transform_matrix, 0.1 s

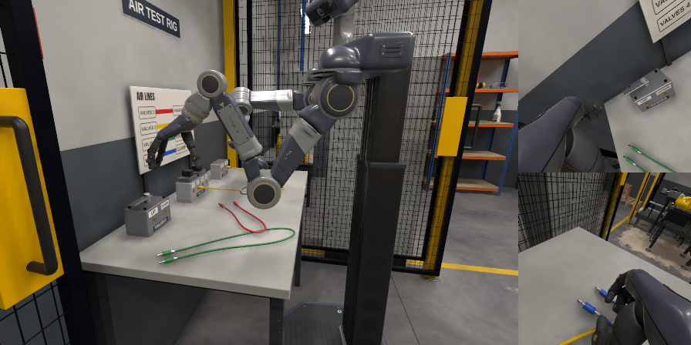R 344 -518 45, 2 -36 -93, -100 -7 0, 11, tips 17 28 107, 17 66 108, 6 43 74, -10 40 66, -21 39 60. L 499 236 262, 0 0 -100, -100 0 0, 96, tips 15 12 123, 21 -106 124, 4 -106 125, -13 -107 122, -28 -104 102. Base. Camera 210 941 430, 9 -96 -26, -100 -9 0
right matrix: 0.068 -0.997 0.024 0.344 -0.929 -0.072 -0.362 -0.518 0.363 0.003 -0.932 0.045; gripper: 0.011; thumb: 0.017 0.028 0.107; index: 0.017 0.066 0.108; middle: 0.006 0.043 0.074; ring: -0.010 0.040 0.066; little: -0.021 0.039 0.060
left matrix: 0.000 -1.000 -0.003 0.499 -1.000 0.000 0.000 0.236 0.000 0.003 -1.000 0.262; gripper: 0.096; thumb: 0.015 0.012 0.123; index: 0.021 -0.106 0.124; middle: 0.004 -0.106 0.125; ring: -0.013 -0.107 0.122; little: -0.028 -0.104 0.102
base: 0.000 0.000 0.000

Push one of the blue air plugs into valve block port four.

right matrix: 0.061 -0.998 0.027 0.343 -0.928 -0.067 -0.366 -0.521 0.367 -0.002 -0.930 0.037; index: 0.018 0.065 0.108; middle: 0.006 0.044 0.074
left matrix: 0.000 -1.000 -0.001 0.498 -1.000 0.000 0.000 0.236 0.000 0.001 -1.000 0.262
